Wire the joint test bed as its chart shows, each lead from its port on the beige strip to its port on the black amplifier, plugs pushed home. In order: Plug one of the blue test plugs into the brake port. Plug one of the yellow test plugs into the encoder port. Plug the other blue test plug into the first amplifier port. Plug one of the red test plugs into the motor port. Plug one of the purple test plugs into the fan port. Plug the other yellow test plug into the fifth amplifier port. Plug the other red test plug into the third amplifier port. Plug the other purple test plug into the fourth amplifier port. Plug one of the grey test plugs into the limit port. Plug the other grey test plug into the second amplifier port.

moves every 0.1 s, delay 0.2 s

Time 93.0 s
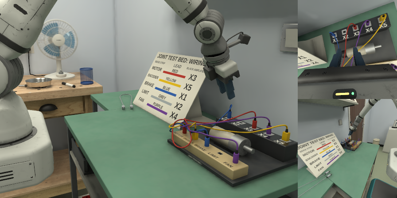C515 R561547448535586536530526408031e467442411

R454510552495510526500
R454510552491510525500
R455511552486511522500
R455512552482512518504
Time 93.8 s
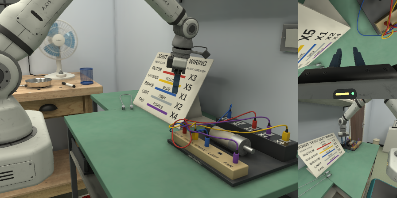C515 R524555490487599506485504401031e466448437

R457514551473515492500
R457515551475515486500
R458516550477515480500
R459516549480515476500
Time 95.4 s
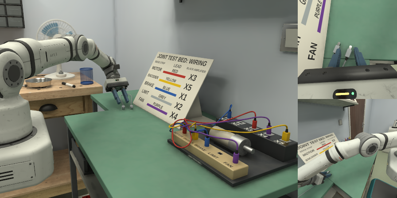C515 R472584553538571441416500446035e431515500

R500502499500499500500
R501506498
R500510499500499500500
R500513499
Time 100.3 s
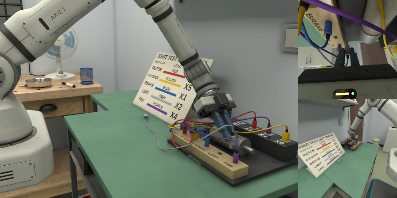C515 R560572416534571438588500548013e483460430

R487500493
R488500494
R491499495
R495499497
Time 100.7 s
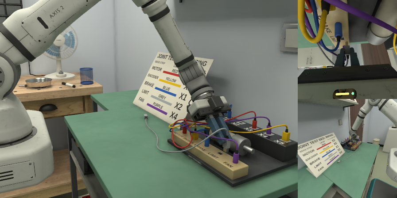C515 R555573414534571438588500548013e482459429

hold
hold
hold
hold
R499500501
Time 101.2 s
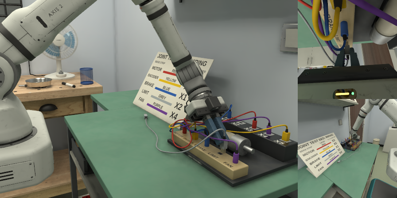C515 R553573413534571438588500548013e481457428

R498501503
R496502505
R496502505
R497503504
R499504502501501501500
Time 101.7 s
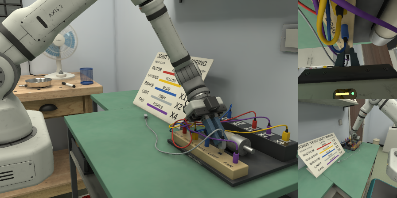C515 R552573414534571438588500548013e480458429

R500505501
R500505500
R499506500
R499506500
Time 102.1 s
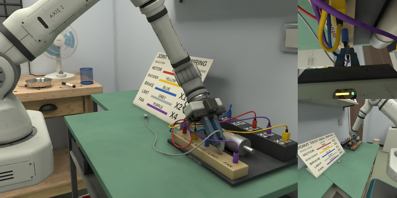C515 R552575415533572438588500547013e481458430

R499508500500500500500
R499508500
R499508500
R499510500
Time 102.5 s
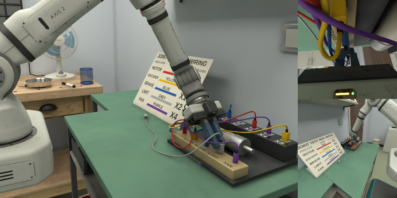C515 R552577415534571438588500547013e482460431

R499511500
hold
R499507500
hold
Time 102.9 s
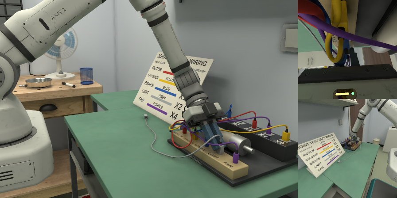C515 R552578415534570437588499547013e483461431

hold
R499503500
R499500500501500501518
R499499500
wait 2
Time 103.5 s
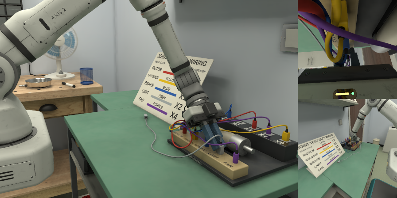C515 R552578415534571438588500547019e482461431

R500498501
R496491507501499500500
R492481515501496499500
R485466526501493497500
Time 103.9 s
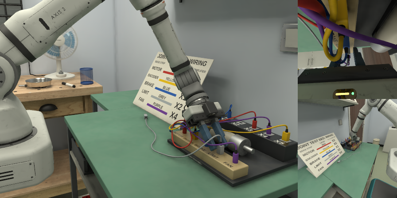C515 R552577415533571438588500547031e482460431

R480455535503492496500
R477452542508496499500
R477459543513501504500
R478474543517505510500
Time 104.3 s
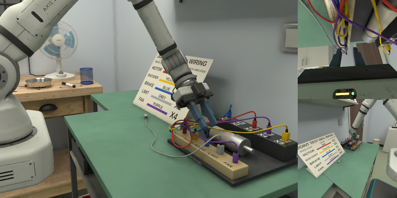C515 R545563427542572444583494555031e471450432

R478488542520507514500
R479498543523507517500
R479503543525506518500
R479505543527505518500
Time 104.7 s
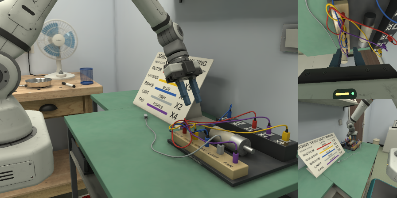C515 R536553445527588462588494548031e460441431

R479507543527504517500
R479508543528504516500
R480510543528505516500
R480510542529505515500
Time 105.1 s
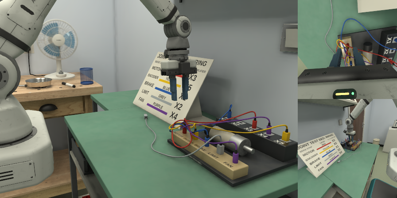C515 R527555462503600495591499541031e460441429

R480511542528505513500
R480512542527507511500
R480513542526508511500
R480513542525509509500
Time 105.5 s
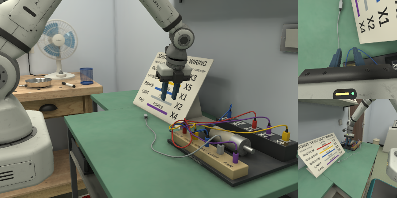C515 R519559480486593533594502534031e464443428

R481514541523510507500
R481515541521511504500
R481517540518511503500
R481518539515511501500
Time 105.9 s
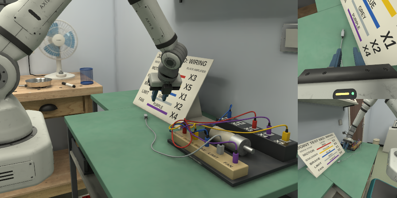C515 R511565497482575563597503523031e469448431

R482521539512511499500
R482527537508510498500
R484532533505507498500
R489530522502504499500
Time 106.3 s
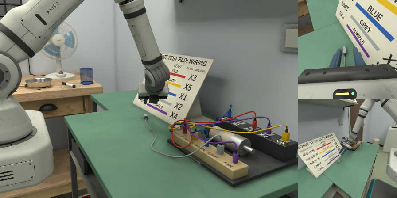C515 R503572513493562578600501509031e471453440

R495523511500502501500
R499512503
hold
hold
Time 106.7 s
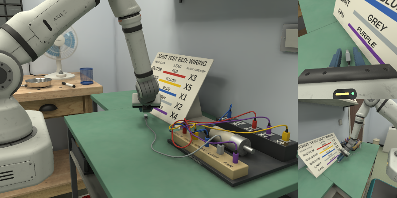C515 R499583521497560580600500504031e472462450

hold
R500502497500498500500
R500505495500497500500
R500510494500496500500
R500513495500496500500
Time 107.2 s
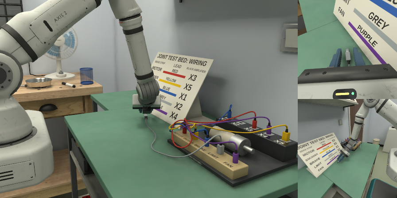C515 R499584520495560580600500505031e473463451

R500512497
R500508499
R499504500
hold
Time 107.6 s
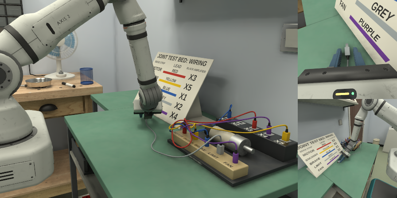C515 R499589519492560580600500509031e476467451

hold
R500500500500500500469
hold
hold
hold
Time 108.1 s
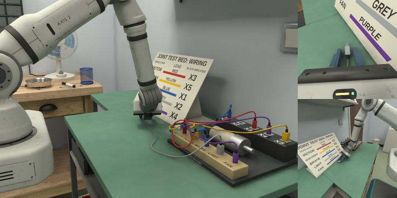C515 R499590519492560580600500509031e477467451

hold
hold
hold
hold
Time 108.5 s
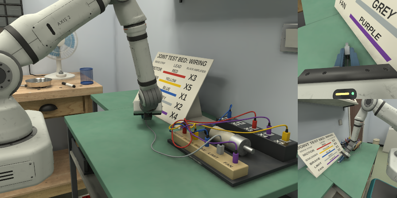C515 R499590519492560580600500509013e477468451

R498489496500500499500
R496478490501501499500
R495466475500504499500
R497462459500507500500
R507463449500510501500
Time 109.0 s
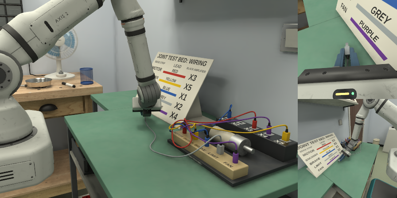C515 R498584516494560580600499508013e475464449

R518468445500512501500
R529475448502515505500
R535480453504518511500
R534486464506520522500
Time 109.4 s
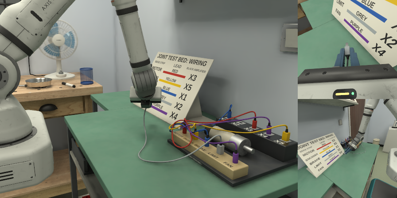C515 R502570495505560580600500493013e469449434

R530490474508520531500
R527492480509519536500
R527493481508518536500
R528494482507516536500
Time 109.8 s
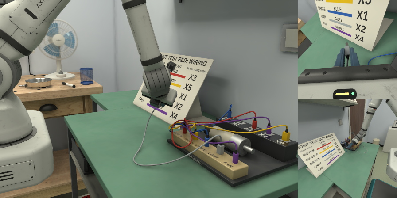C515 R515564481509555583588535468013e472447421

R528494483506515537500
R529495485504513537500
R530496486502511536500
R530496487499510535500
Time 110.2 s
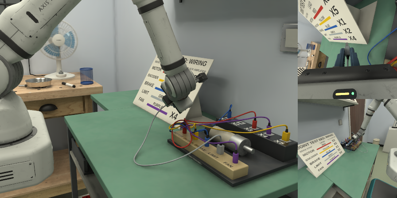C515 R526562474501549587550575457013e479452415

R531496488497510535500
R531497489494509534500
R532498490492508533500
R532498492490508532500
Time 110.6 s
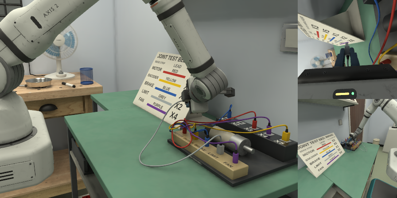C515 R539560469489548587502588452013e486459411

R532498493487509531500
R532499494484510529500
R533500495481511527500
R533501497479513525500
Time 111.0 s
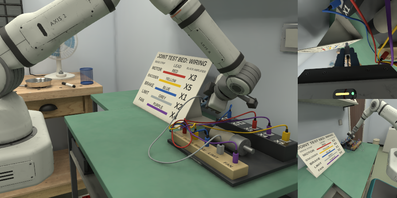C515 R552559465476553581459570442013e493468410

R533502498477515524500
R533503499476517521500
R533505500475518519500
R533509503478518513500
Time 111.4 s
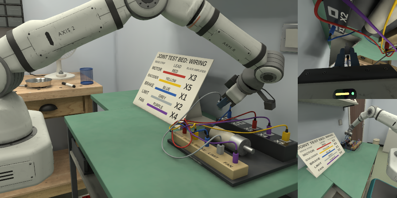C515 R566560464468566568429531437013e500480412

R532513505482516508500
R524514505489510503500
R514513503495505500500
R506508501
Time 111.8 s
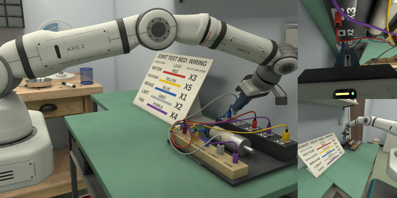C515 R579564465470579554413500450013e506498417

hold
hold
hold
hold
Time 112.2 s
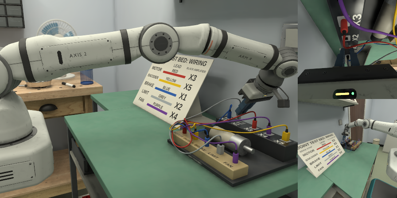C515 R581567465472580553412500453013e507506418

R502500498
R503502496
R503503494
R503501495501500500500
R502502496
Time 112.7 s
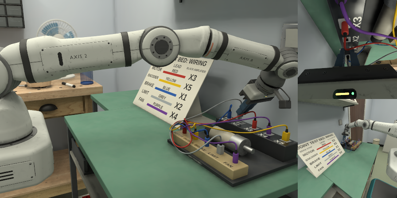C515 R582568464471580553412500452013e508508417

R501504498
R500505499
R500505500
R500505500
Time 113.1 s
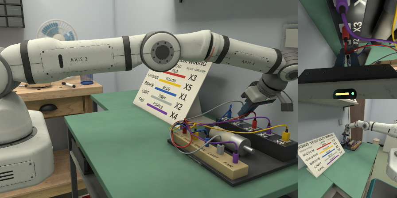C515 R583569463471579554412500452013e508511416

R500505500
R500506500
R500507500
R500508500
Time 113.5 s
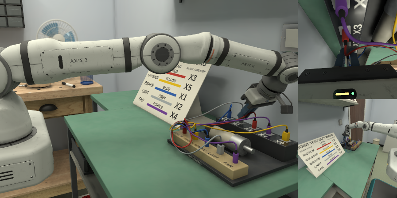C515 R583571463471579554412500452013e509513416

R500508501
R500509501
R500511501
R500511501
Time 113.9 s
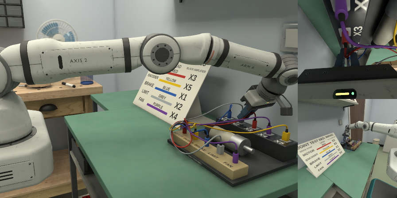C515 R583572463472579554412501452013e509513416

hold
hold
R500503500
R500500500499500500518
R500499500
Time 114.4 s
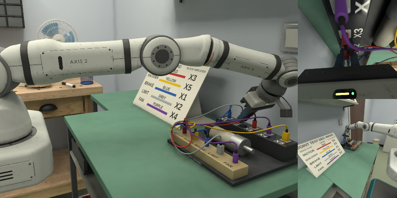C515 R583573463472579554412501452013e509514416

hold
R500499500
hold
hold
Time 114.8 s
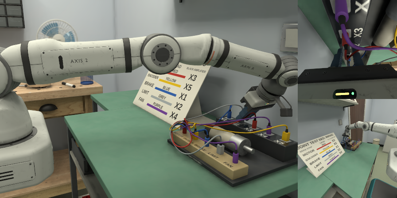C515 R583573463472580553412501452031e509513416

R500498499
R503491495500501499500
R506481489500502498500
R510466479501504496500
R514454472501505495540
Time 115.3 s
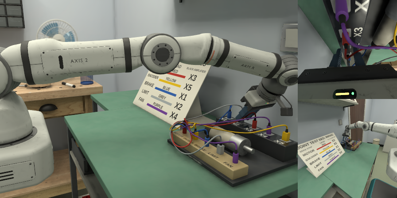C515 R583571462472580553412501453031e509512416

R515447469498504493540
R511450470493501493540
R498457476487498496540
R485468481482496500540
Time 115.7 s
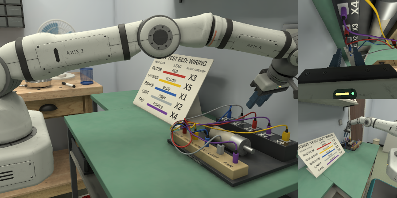C515 R588555452481581555410507458032e507501410

R484476489485496500540
R491482495491497499540
R497490498496499499540
R499497500499500500533
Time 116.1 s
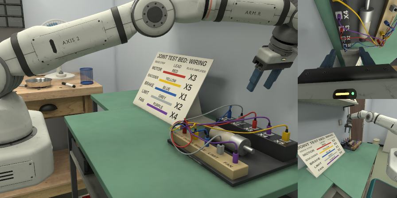C515 R585540444482591537411501454068e504489411

hold
hold
hold
hold
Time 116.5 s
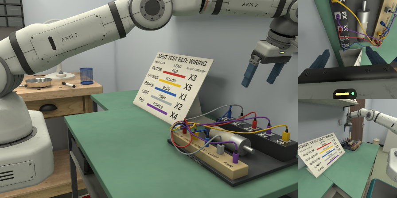C515 R585538444483592534412501453104e503486412

hold
hold
hold
hold
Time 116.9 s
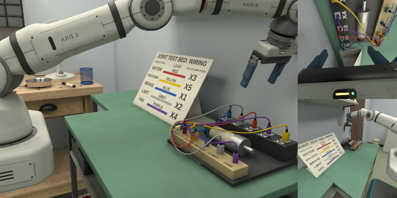C515 R585538444482592534412501453110e503487412

hold
hold
hold
hold
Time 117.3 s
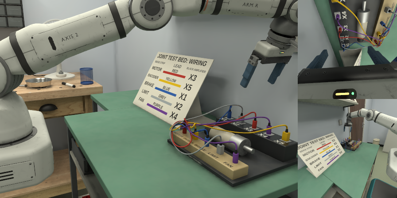C515 R585538444482592534412501453110e503487412

done
